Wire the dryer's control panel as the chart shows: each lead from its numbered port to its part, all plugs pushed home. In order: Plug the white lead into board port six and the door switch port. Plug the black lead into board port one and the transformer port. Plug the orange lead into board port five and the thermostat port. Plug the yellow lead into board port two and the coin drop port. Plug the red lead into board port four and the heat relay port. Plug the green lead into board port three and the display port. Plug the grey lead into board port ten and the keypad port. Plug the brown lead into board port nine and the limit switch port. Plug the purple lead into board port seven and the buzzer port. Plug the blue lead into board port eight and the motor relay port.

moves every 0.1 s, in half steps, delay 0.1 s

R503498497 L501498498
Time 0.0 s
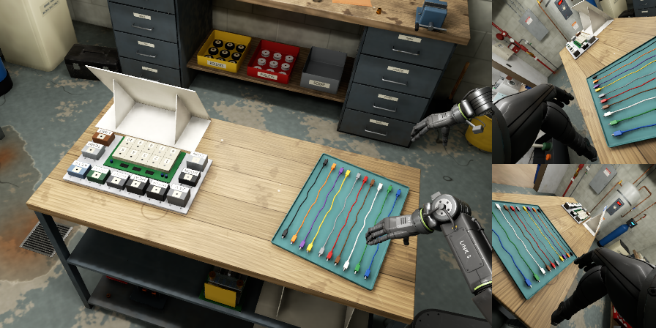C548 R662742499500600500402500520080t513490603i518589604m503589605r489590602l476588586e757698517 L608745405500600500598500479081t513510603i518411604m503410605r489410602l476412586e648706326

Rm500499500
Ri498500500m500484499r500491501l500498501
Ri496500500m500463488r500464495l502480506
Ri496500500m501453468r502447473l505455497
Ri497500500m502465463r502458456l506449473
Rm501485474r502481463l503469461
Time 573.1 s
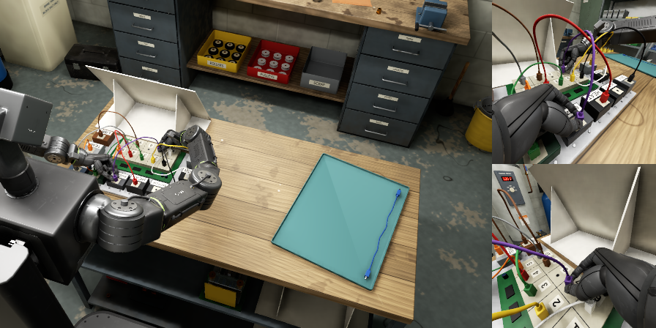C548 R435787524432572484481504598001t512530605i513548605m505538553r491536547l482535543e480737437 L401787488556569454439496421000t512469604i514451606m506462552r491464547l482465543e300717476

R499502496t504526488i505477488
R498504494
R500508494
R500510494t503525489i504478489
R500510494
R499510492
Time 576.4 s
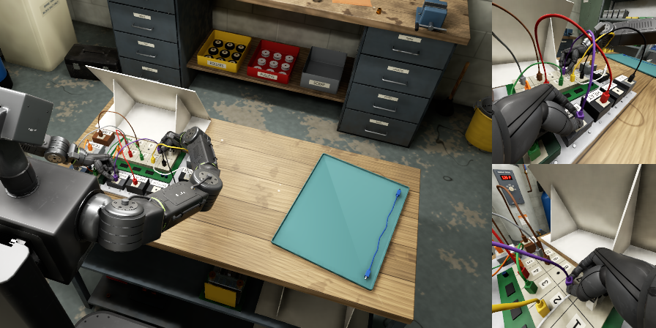C548 R435788524432571484482505598000t509531604i514548605m505538553r491536547l482535543e481738436 L401787488556569453439496421000t513468604i513450606m506462552r491464547l482465543e300717476

hold
R499498496
hold
hold
hold
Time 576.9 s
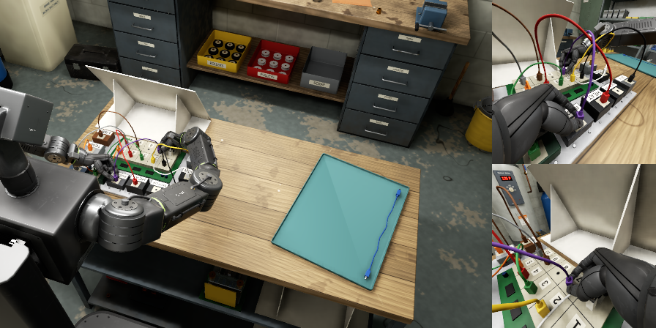C548 R435788524432571484482505598000t509531604i514548605m505538553r491536547l482535543e481738436 L401787488556569454439496421000t513468604i513450606m506462552r491464547l482465543e300717476

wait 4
Lt504478490
hold
hold
hold
Lt504482492i504521491
Rt506517493i502483492m500499502r500500501l500500501 Lt501493498i501508498
Rt505503499i500497498m500499506r501498503l500499503 Lt500501500i500499500
Rt504492500i499508500r500498507l501498506 Lt500501500i500499500
Rt503490501i498509500m500500505r500499504l500499504 Lt500502500i500499500
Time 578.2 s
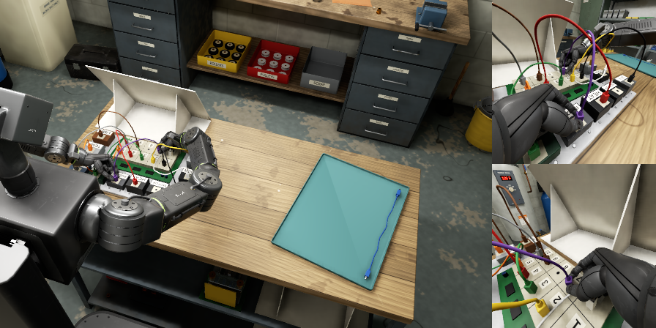C548 R435788524432571484482505598000t510530604i516549605m506537555r491535548l482535544e480738436 L401787488556569454439496421001t512469604i513449606m506462552r491464547l482465543e300717476

Rt503490500i498509500m500500505r500500502 Li500499500
Rt501494500i498504500r500500502l500500501 Lt501505500i500496499m500500501r500500501l500500501
Rt500499500 Lt501508500i500493499m500501504r500502503
Ri500499500r500500502l501499502 Li500494499m500502506r500503504l500502504
Ri500499500l500500501 Li500498500m500500505r500501504l500501503
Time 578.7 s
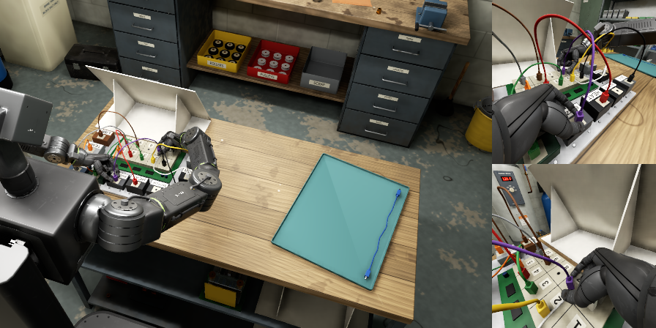C548 R435788524431571484481504598015t513520604i512559605m506537562r492534554l482533548e480738436 L400787488556569453439496421009t512474604i513444606m506462554r491464549l482465544e300717476

Rr500500501l500500501 Lm499500505r500500503
Lm499500504r500500503l501501502
Li500501500m500500502l501501502
R503492497 L501494497m500500502r500500502l501501502
R505486496 L499488498
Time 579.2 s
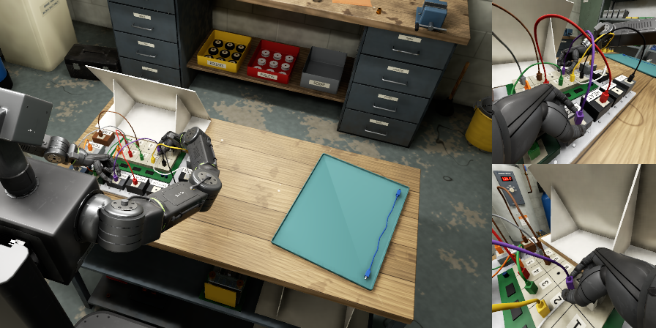C548 R435788524431571484481504598014t513521604i513558605m506537562r492534555l482533550e480738436 L400787488556569453439496421014t512479604i513442606m505463561r492466554l482468548e300717476

R508474498 L497474497r500500501l500500501
R510464497 L494460495
R511450496 L494442495501498502500
R513438494501502497500 L494426495503498503500
R514428491501504497500 L492416496504496505500
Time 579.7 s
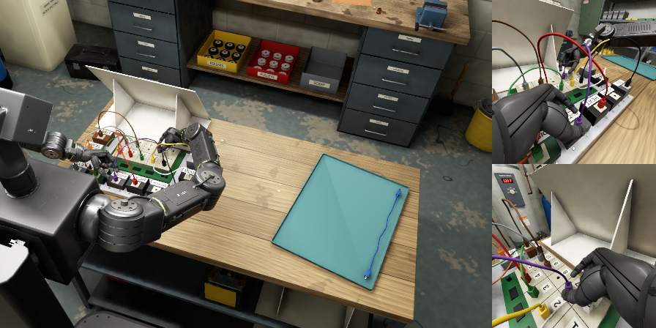C548 R437782524432571484482505598014t513521604i513558605m506537562r492534555l482533550e483736436 L400781488556569454440496420014t512479604i513442606m505463562r492466555l482468550e299713476

R511424488501506496500 L492412494504494505500
R507422483501508496500 L490410495504494505500
R506420479500508494500e545448484 L491408497504492507500
R507422475500510494500 L493408504505492509500
R511424474499512492500 L494412514507492508500e491450490
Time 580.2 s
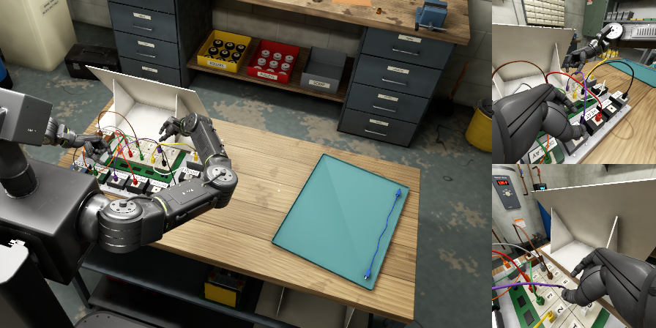C548 R439767522434574488487504599014t513521604i513558605m506537562r492534555l482533550e492728433 L398763488555573459444496418014t512479604i513442606m505463562r492466555l482468550e292705472

R521428472499514492500 L496418528507490510500e497450497
R529432474501516489500 L498424540507488510500e504452501
R540438473501516489500 L499428549508488512500
R548444472502518487500 L498430553508488512500
R554448470502520487500 L495432558508486512500
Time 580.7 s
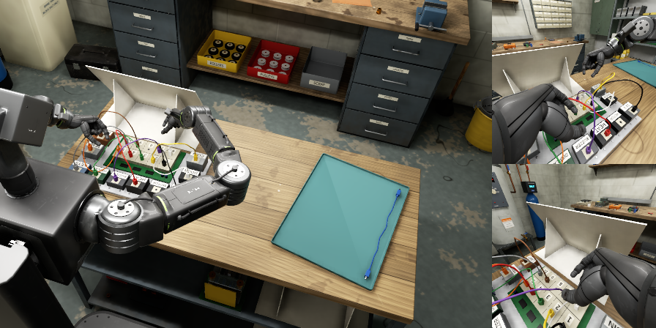C548 R444754517438578495497505600014t513521604i513558605m506537562r492534555l482533550e501718427 L397748496552578466450496413014t512479604i513442606m505463562r492466555l482468550e291695471

R556450472501520485500 L492436561509486514500
R557452469500520485500 L488446567511486513500
R557454469500520485500e528458462 L486456574511486513500
R557456469500520485500 L483468579508486512500
R555456470501520485500 L483476579508486512500
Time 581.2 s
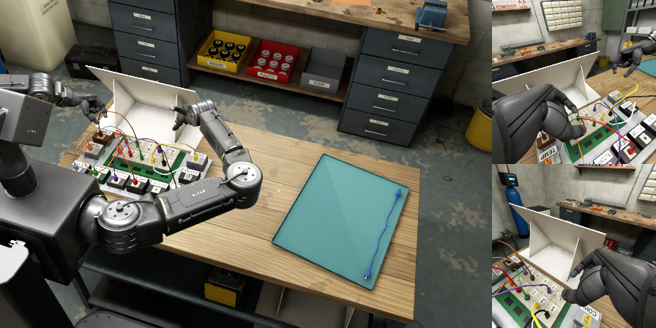C548 R456745512446584504512503599014t513521604i513558605m506537562r492534555l482533550e508710419 L395737510547585476459497409014t512479604i513442606m505463562r492466555l482468550e294689472

R556456472501520485500 L481482579510486512500
R556458472501520485500 L479486580510488512500
R551462475500520485500 L481488573509488510500
R541466478500516487500 L483492564507490510500e525488513
R531474484499512492500 L485496547
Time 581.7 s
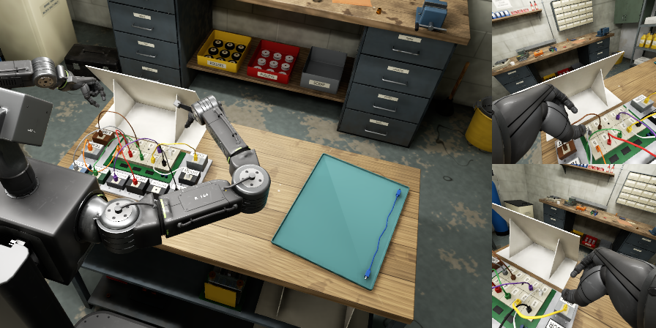C548 R467737507456589511526501597014t513521604i513558605m506537562r492534555l482533550e512704411 L391734526543589484467499406014t512479604i513442606m505463562r492466555l482468550e298686474

R522482489500508494500 L491496532504494505500
R512490492
R506494494 L498498507
hold
hold
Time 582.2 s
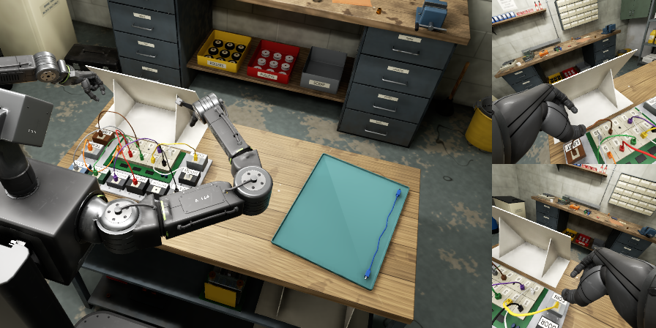C548 R471734505460591513530500595014t513521604i513558605m506537562r492534555l482533550e513702408 L390734532540591487470500405014t512479604i513442606m505463562r492466555l482468550e300685475

hold
hold
hold
R497498499
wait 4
B500498500
B499493500
B498488500
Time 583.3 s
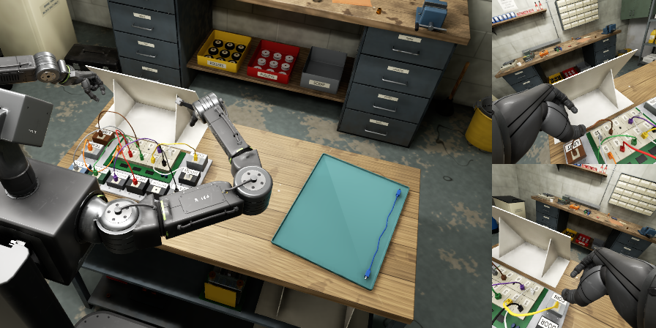C548 R471734505460591513530500595014t513521604i513558605m506537562r492534555l482533550e514702408 L390734532540591487470500405014t512479604i513442606m505463562r492466555l482468550e300685475

B498483500
B497477500
B497472500
B496468500
B495463500
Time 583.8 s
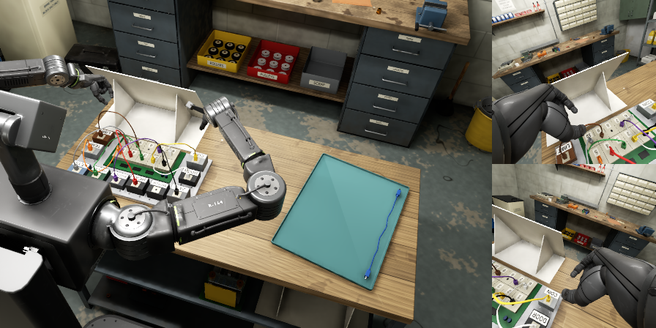C548 R480734501460591513530500595014t513521604i513558605m506537562r492534555l482533550e523702404 L399734527540591487470500405014t512479604i513442606m505463562r492466555l482468550e310685471

B495458501
B495454501
B494451500
B493447500
B493444500
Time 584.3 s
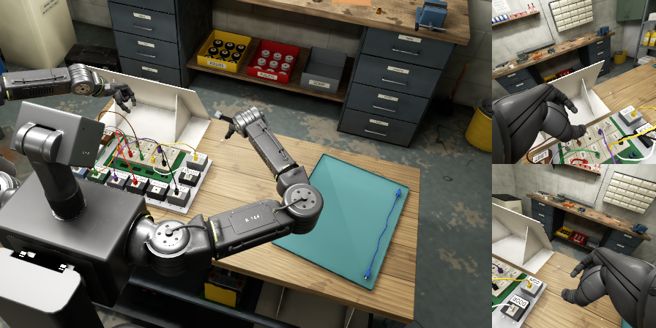C548 R501734492460591513530500595014t513521604i513558605m506537562r492534555l482533550e545702394 L420734518540591487470500405014t512479604i513442606m505463562r492466555l482468550e331685461

L501498496 B493441500
B492438501
B492435501
B492433500
B492432500
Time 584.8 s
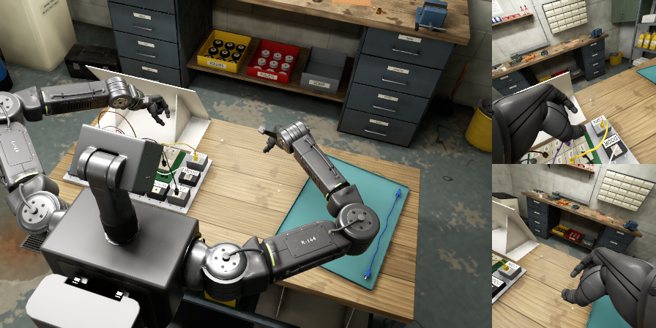C548 R531734478460591513530500595014t513521604i513558605m506537562r492534555l482533550e575702381 L450734504541591487470500405014t512479604i513442606m505463562r492466555l482468550e361685447

B491431501
B491430501
B491430500
B491430500
B492430500
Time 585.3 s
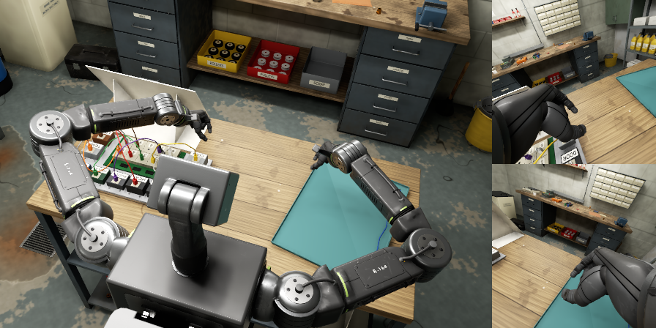C548 R566734462460591513530500595014t513521604i513558605m506537562r492534555l482533550e610702365 L485734488540591487470500405014t512479604i513442606m505463562r492466555l482468550e396685431

B492431501
B492433501
B492434500
B492436500
B492439501
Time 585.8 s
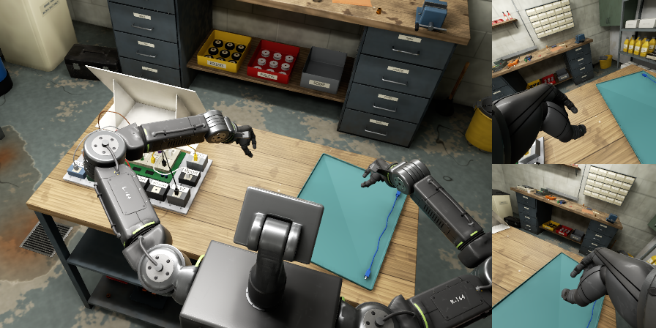C548 R601734447460591513530500596014t513521604i513558605m506537562r492534555l482533550e644702350 L519734472540591487470500405014t512479604i513442606m505463562r492466555l482468550e430685416

B492441501
B493444500
B494448500
B494451500
B494455500
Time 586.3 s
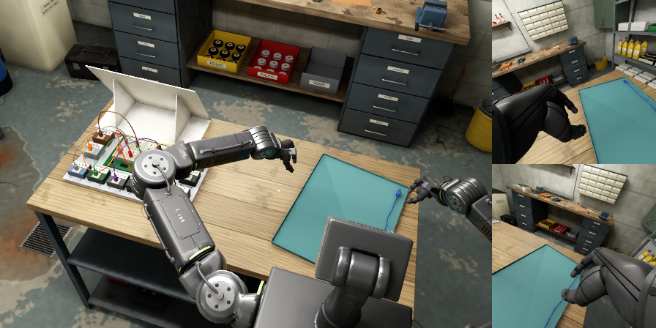C548 R630734434459590513529500596014t513521604i513558605m506537562r492534555l482533550e673702337 L548734459540591488470500404014t512479604i513442606m505463562r492466555l482468550e459685402

B495460500
B496464500
B496468501
B497474501
B497479500
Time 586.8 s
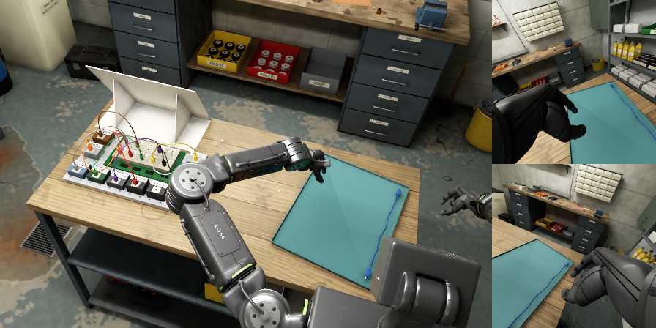C548 R649734425459591513529500596014t513521604i513558605m506537562r492534555l482533550e693702328 L568734450540591488471500404014t512479604i513442606m505463562r492466555l482468550e479685393

B498484500
B499489500
B499494500
B499496502
B499493507
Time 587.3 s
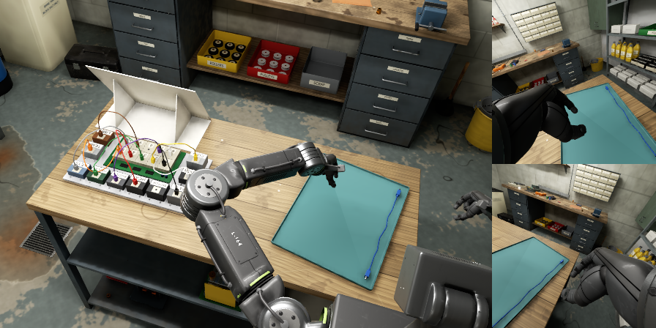C548 R657734422459591513529500596014t513521604i513558605m506537562r492534555l482533550e700702325 L575734447540591488471500404014t512479604i513442606m505463562r492466555l482468550e486685390

B499487514
B498479522
B498471529
B498464536
B497458543
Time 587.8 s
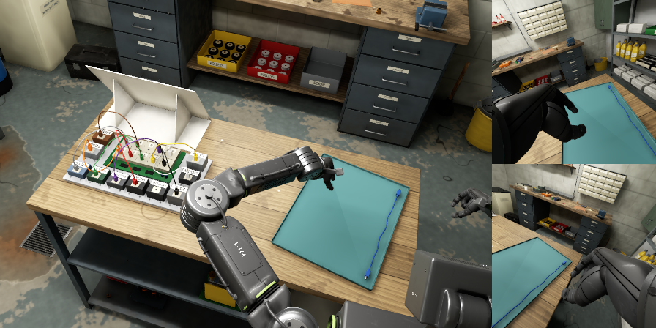C548 R656734424459591510523500597014t513521604i513558605m506537562r492534555l482533550e706702330 L573734444541590490477500403014t512479604i513442606m505463562r492466555l482468550e489685381

B497453549
B497448554
B497443559
B497439563
B497437566
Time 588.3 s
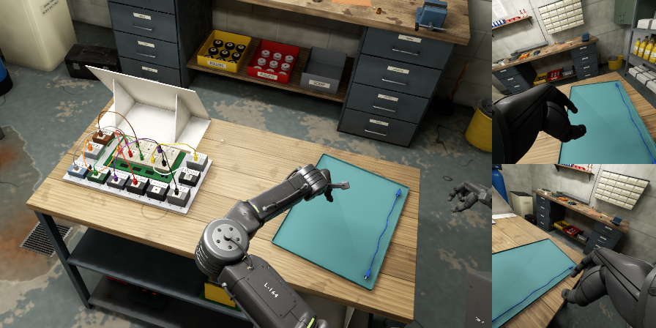C548 R655734429458591502504500600014t513521604i513558605m506537562r492534555l482533550e723702347 L570734433543590498496500400014t512479604i513442606m505463562r492466555l482468550e499685355

B497435568
B497433569
B497432570
B497433569
B497434568
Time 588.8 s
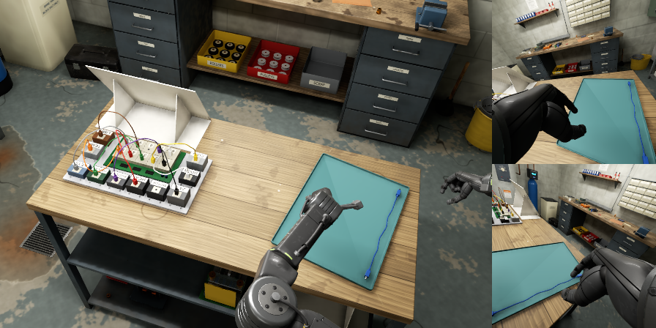C548 R653734436459591491478500598014t513521604i513558605m506537562r492534555l482533550e739702374 L570734418541591509522500402014t512479604i513442606m505463562r492466555l482468550e521685325

B496436566
B496438564
B497442560
B498447555
B497452550
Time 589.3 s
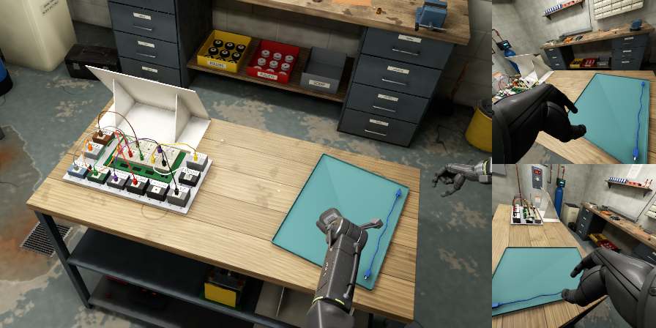C548 R650734442462591481455500589014t513521604i513558605m506537562r492534555l482533550e748702403 L574734404538591519545500411014t512479604i513442606m505463562r492466555l482468550e549685301

B497457544
B497463538
B498470531
B498477524
B498485516
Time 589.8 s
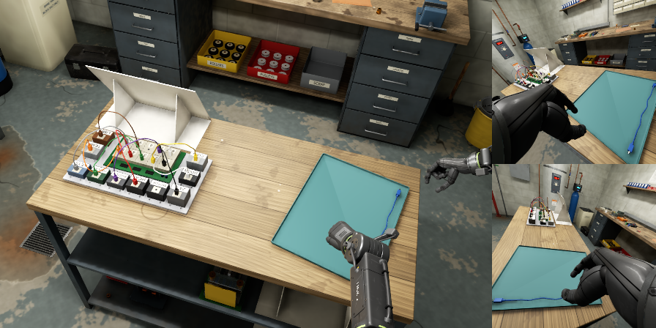C548 R647734446465590475441500581014t513521604i513558605m506537562r492534555l482533550e749702422 L577734396534591525559500419014t512479604i513442606m505463562r492466555l482468550e569685290

B499492508
hold
hold
hold
hold
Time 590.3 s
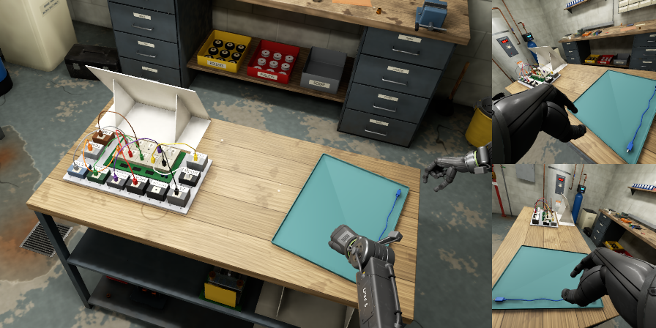C548 R645734446466591474439500579014t513521604i513558605m506537562r492534555l482533550e749702426 L578734394534591526561500421014t512479604i513442606m505463562r492466555l482468550e573685289

hold
hold
B501495503
B504486509
B508476516
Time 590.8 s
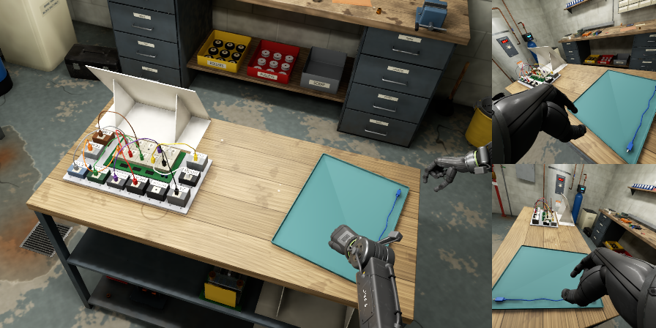C548 R645734446466591474439500579014t513521604i513558605m506537562r492534555l482533550e750702427 L578734394534591526561500421014t512479604i513442606m505463562r492466555l482468550e574685289

B511467522
B513459527
B515452532
B517446536
B519441539
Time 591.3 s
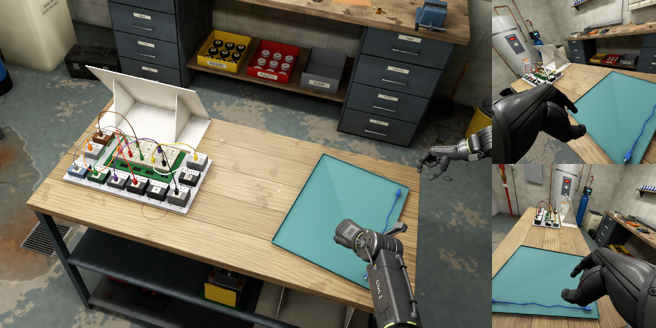C548 R644734458469591471432500573014t513521604i513558605m506537562r492534555l482533550e750702447 L582734400531591529568500427014t512479604i513442606m505463562r492466555l482468550e587685295

B521438541
B521437542
B521437542
B521438541
B520441540
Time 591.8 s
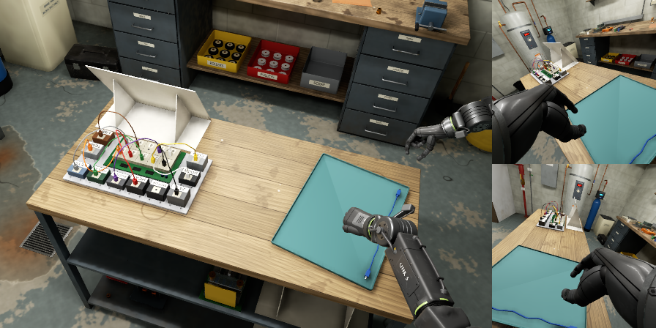C548 R640734477474591467421500562014t513521604i513558605m506537562r492534555l482533550e745702483 L587734411526591533579500438014t512479604i513442606m505463562r492466555l482468550e608685307

B518446537
B516451532
B513458527
B510466522
B508476517
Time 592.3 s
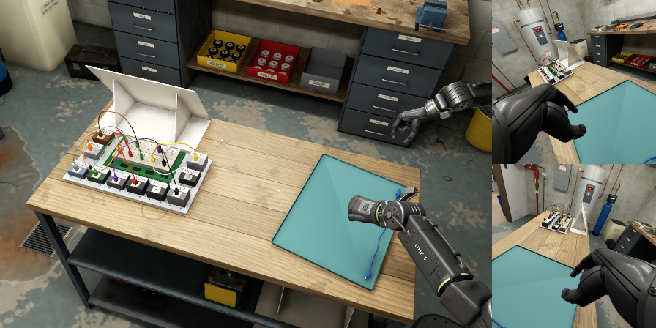C548 R634734494478590463414500551014t513521604i513558605m506537562r492534555l482533550e737702513 L590734420522591536586500449014t512479604i513442606m505463562r492466555l482468550e625685320

B505485510
hold
hold
hold
hold
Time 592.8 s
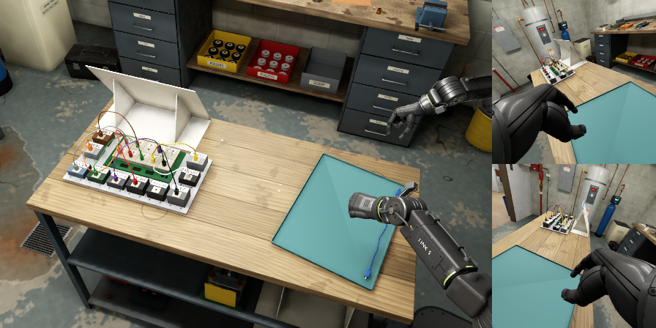C548 R631734497479591463412500548014t513521604i513558605m506537562r492534555l482533550e735702520 L590734422520591537588500452014t512479604i513442606m505463562r492466555l482468550e628685324

hold
hold
R503496501 L503494501
R504484498e497488499 L504484498e499486503
R503468496e497472499 L503470496e499472503
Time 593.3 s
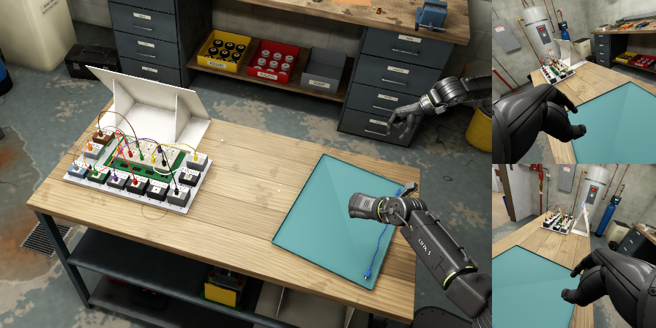C548 R631734497479591463412500548014t513521604i513558605m506537562r492534555l482533550e735702520 L590734423520591537588500452014t512479604i513442606m505463562r492466555l482468550e628685324

R503452496e496458500 L503454496e499458503
R502440499e495448498 L502440499e499450503
R502436499e496446500 L502436499e499446503
R502438499e496444500 L502438499e497446504
R502438499e497442499 L504440498e497442504
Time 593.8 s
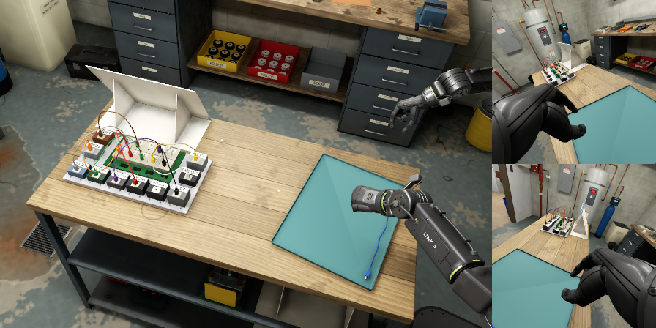C548 R632725497479591463412500548014t513521604i513558605m506537562r492534555l482533550e735694520 L590725422520591537588500452014t512479604i513442606m505463562r492466555l482468550e629677324

R502440499e497440499 L504440498e497440504
R502438499e497440499 L504438498e497438504
R504436498e497438499 L502436499e497438504
R504436498e497438499 L502436499e498438505
R504440498e497442499 L502440499e498442505
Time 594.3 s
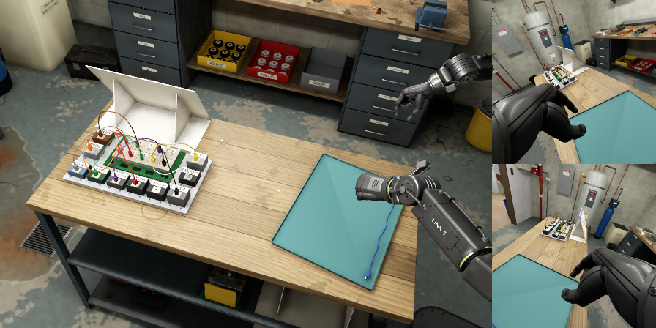C548 R631713497479591463412500548014t513521604i513558605m506537562r492534555l482533550e735682520 L590713422520591537588500452014t512479604i513442606m505463562r492466555l482468550e629665324

R502446499e497446499 L504446498e497446504
R502446499e496446500 L504444498e497446504
R502444499e496444500 L504444498e497444504
R502450499e497444499 L502450499e497444506
R504462498e497456499 L502462499e497454506
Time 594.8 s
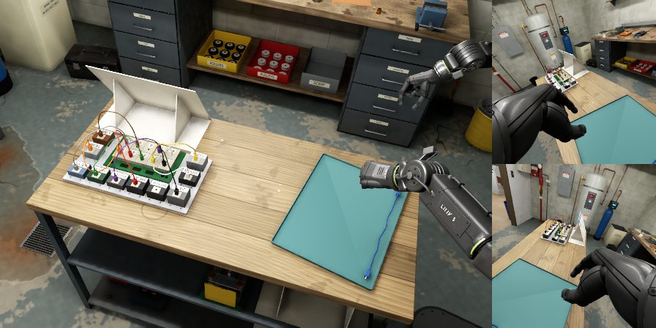C548 R631702497479591463412500548014t513521604i513558605m506537562r492534555l482533550e735671520 L590702422520591537588500452014t512479604i513442606m505463562r492466555l482468550e629654324

R504478498
hold
hold
hold
hold
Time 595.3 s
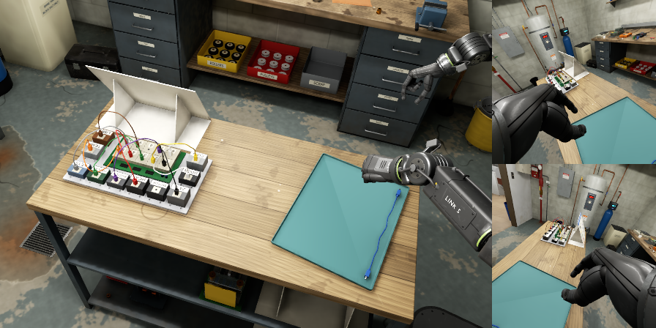C548 R632698497479591463412500548014t513521604i513558605m506537562r492534555l482533550e735665520 L590697422520591537588500452014t512479604i513442606m505463562r492466555l482468550e628648324

hold
R505504497502500499500t500503500i500497500 L505504497498500501500t500497500i500504500
R507516496505500497500t500504499 L509514495495500503500t500495499i500506499
R511534494511500494500t501511497i502489497m500500498r500500498l500500499 L512534493489500506500t500499500i500503500
R513552491516500491500t500501500i500498500m499500500r500499500l501500500 L516554491484500509500t501495499i501506498
R519574489523500488500t500507499i501492498m500500499r500500499l500500499 L521576489477500512500t501488497i502512496m500500497r500500498l500499498
R525594487528500485500t499496502i499504502m500500501r500500501l500500501 L525594487472500515500t500501500i499498500m500501500r500500501l500500501
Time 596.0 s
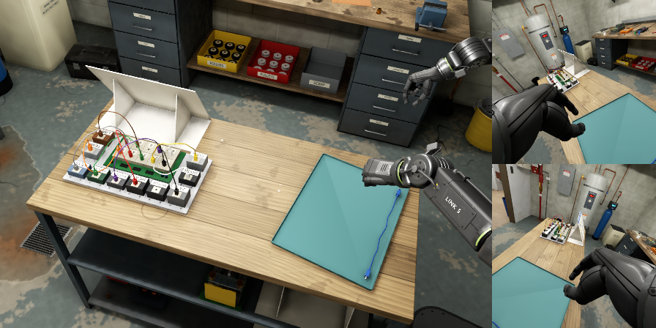C548 R633702496482593467412500548003t514528603i514551604m505537561r492534554l482533549e735666520 L591702421518593533588500452008t513475604i513447605m505463562r492466555l482468550e628649324

R530608484532500483500i499504501 L527606487468500517500t499505501m500500501r500500501l500500501e483518536
R531616481533500482500i499505501 L530610488467500518500r500500501e481520545
R527620478533500482500t500498500 L532612487468500520500t500503501e479526550
R525620475536500483500 L533616485468500520500e480534554
R525620475536500483500 L532618483468500520500
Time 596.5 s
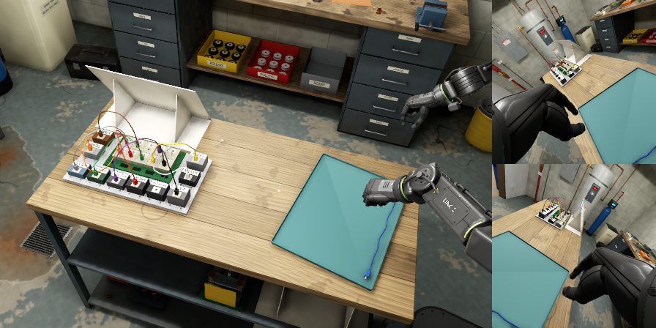C548 R638723494493599487412500548008t513524605i513554605m505537562r492534555l482533550e731672519 L596723418507599513588500452009t512476604i513446605m505463563r492466556l482467550e625653331

R526618477535500481500e450544479 L533622482467500518500e482560560
R527618478535500481500e448546476 L533622482465500519500e486574558
R527616478535500481500e445550471 L533622482465500519500e489578563
R527616478535498481500e444554464 L532620483465500519500e494576572
R527618478535498481500e443560458 L534618484465500519500e498574581
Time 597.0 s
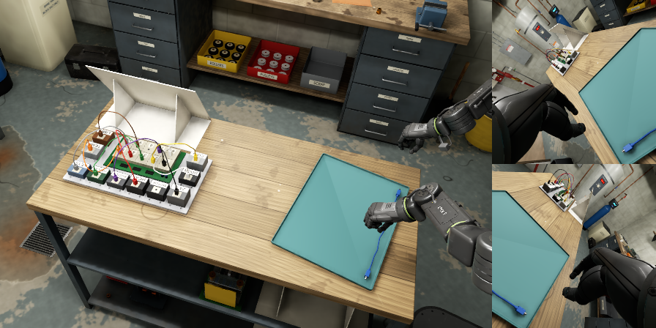C548 R643747491506599511412500548009t513524604i513554605m505537562r492534555l482533550e722681515 L601747414495599489588500452009t513476604i513446605m505463563r492466556l482467550e622664342

R525618479536500483500e442564452 L533618485466500521500e504576587
R525618479538500482500e442568443 L533616485464502522500e512580589
R525618479540500481500e434562433 L530616488462502523500e522586595
R524616478540500478500e410540419 L528616489460500522500e533592598
R520606482540500478500e390516403 L522608495460500522500e542594598
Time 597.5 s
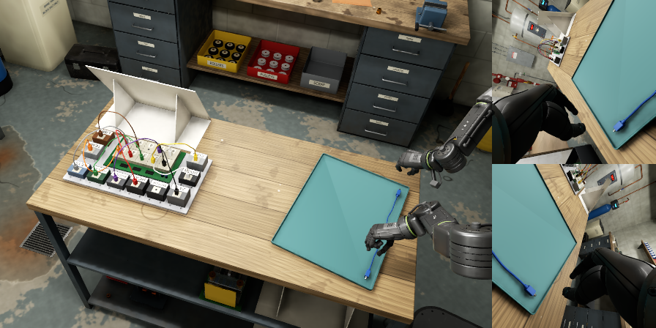C548 R648771488519592535412500548009t513524604i513554605m505537562r492534555l482533550e711693506 L606771411481592466588500452009t513476604i513445605m505463563r492466556l482467550e623680358

R511588492540500478500e389506392 L517594498460500522500e551590593
R504566498538500482500e409510395 L512576500463500520500e551576581
R497550499533500485500e435520406 L510558501469500519500e549560573
R497534499524500489500e459522429 L506540503478502514500e541540558
R500522500516500491500e478520451 L504524503485502510500
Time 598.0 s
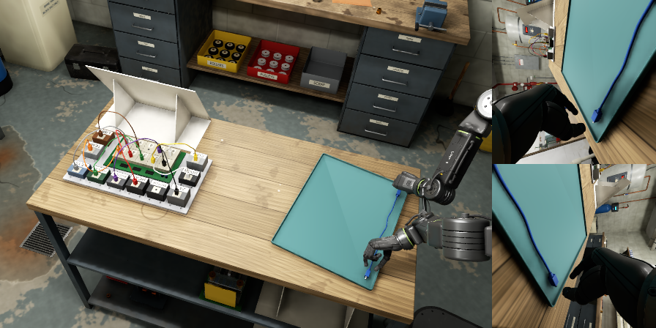C548 R651789487531576557412500548009t513524604i513554605m505537562r492534555l482533550e692697487 L609789409470576443588499452009t513476604i513446605m505463563r492466556l482467550e631696376

R500512500509500495500 L502512504
L503506501
L502502499498500501500
R502498499
L502498499
